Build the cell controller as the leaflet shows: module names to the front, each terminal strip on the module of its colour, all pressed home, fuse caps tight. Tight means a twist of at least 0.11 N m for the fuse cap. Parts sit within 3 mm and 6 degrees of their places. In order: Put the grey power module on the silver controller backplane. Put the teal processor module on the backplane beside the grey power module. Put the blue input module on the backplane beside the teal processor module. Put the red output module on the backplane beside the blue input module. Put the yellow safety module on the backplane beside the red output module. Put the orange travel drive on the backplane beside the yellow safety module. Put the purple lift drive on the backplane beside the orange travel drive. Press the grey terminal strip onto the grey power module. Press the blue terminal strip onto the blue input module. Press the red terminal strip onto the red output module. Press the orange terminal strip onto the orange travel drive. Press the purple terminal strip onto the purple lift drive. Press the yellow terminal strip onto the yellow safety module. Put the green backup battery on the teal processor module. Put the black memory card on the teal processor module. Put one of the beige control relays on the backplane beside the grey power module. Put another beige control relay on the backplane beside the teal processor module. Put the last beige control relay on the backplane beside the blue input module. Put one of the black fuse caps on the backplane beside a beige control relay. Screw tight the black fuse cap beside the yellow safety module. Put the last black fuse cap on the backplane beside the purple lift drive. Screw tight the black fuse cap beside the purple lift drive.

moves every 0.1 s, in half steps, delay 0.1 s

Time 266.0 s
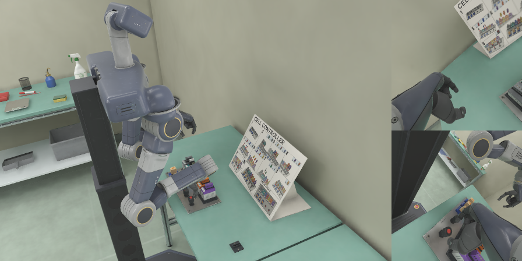C529 R473728523501600506436496577026t515519624i515575625m506543574r490541565l479540559e437683452 L470710622500600500405500469024t515481624i515427625m507457574r490460566l479461559e410688555

R500544500
R499532498
hold
hold
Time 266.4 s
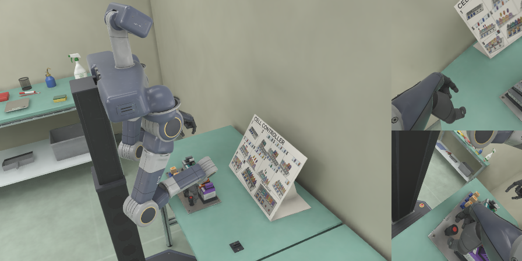C529 R473735523500600500439500579026t515519624i515575625m506543574r490541566l479539560e437683452 L470710622500600500405500469024t515481624i515427625m507457574r490460566l479461559e410688555

hold
R499498498
R499498496500502500500
hold
hold
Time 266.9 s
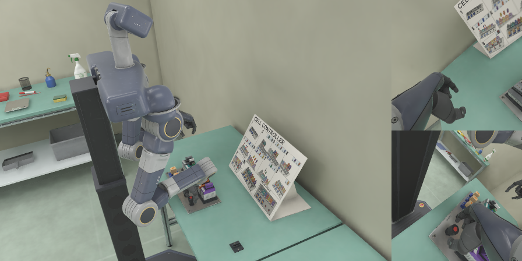C529 R472735522500600500439500580026t515519624i515575625m506543574r490541566l479539560e436682452 L470710622500600500405500469024t515481624i515427625m507457574r490460566l479461559e410688555

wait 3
Rt500505500i500496500
hold
Ri500496500
Rt500503500i500496500
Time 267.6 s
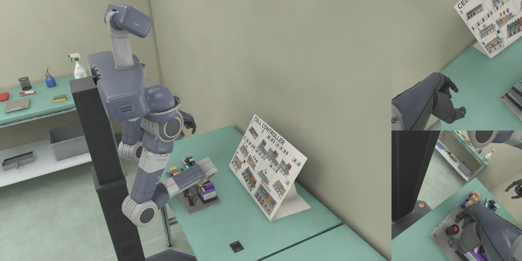C529 R472734522500600500439500580020t515523624i515572625m506543574r490541566l479539560e436682452 L470710622500600500405500469024t515481624i515427625m507457574r490460566l479461559e410688555

Rt500503500i500496500
Rt500503500i500496500
Rt500504500i500496500
Ri500496500
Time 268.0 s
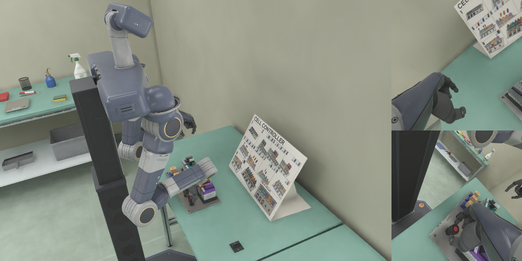C529 R473734522500600500439500580015t515526624i516567625m506543574r490541566l479539560e436682452 L470710622500600500405500469024t515481624i515427625m507457574r490460566l479461559e410688555

Rt500504500i500495500
Rt499504500i499500500
Rt499501500
Rt500503499i500494498l500501499
Rt501507498i502489497m500500497r500500497l501501498
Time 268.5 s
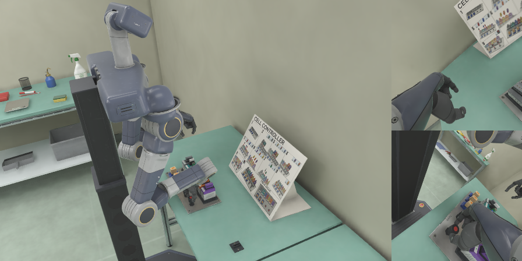C529 R472735522500600500439500580010t515530624i515565625m506543574r490541565l479539559e436682452 L470710622500600500405500469024t515481624i515427625m507457574r490460566l479461559e410688555

Rt501509498i502488497l501500497
Rm500500497r500500497l501500497
Rm500500497r500500497
Rm500500497r500500497l501500498
Rm500500497r500500497l500500498
